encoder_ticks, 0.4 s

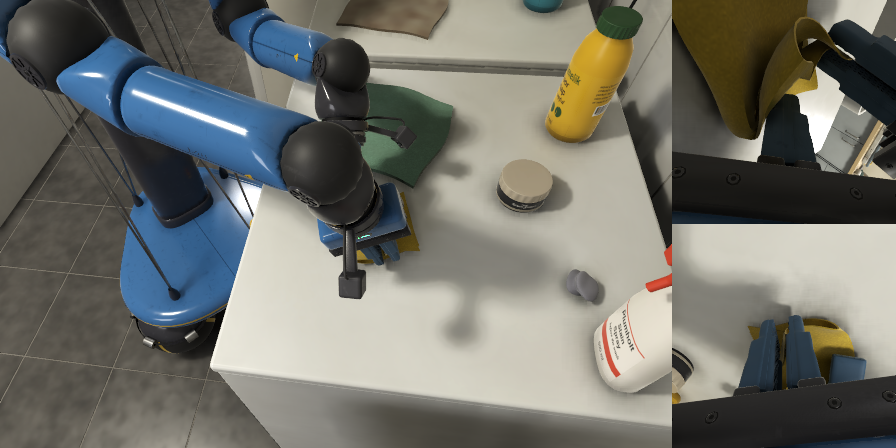R joints -24 54 37 16 -80 -127, 670 119 31, 6 33 -94, -49 -81 -32, 11. L joints -2 7 101 -152 69 53, 606 100 18, 59 -46 -67, 52 -42 75, 0. Torso joints 642. Camera 902 -106 554, -48 31 -82, 60 80 -5
1771,2660,2474,2234,1136,607,11,2027,2131,3200,321,2835,2647,0,642

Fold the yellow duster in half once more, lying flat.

1771,2661,2472,2236,1139,608,18,2027,2132,3197,322,2837,2647,0,642
